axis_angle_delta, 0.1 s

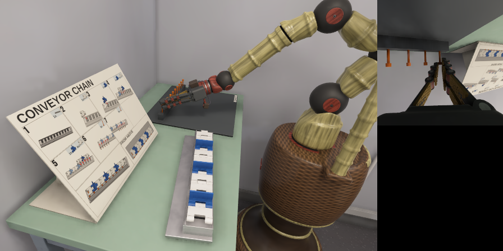R 662 112 81, 83 41 -38, -45 90 0, 8. Camera 310 915 485, 24 -83 -51, -95 -32 6

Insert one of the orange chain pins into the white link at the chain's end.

position: 0.0 0.0 0.4; gripper: 0.0
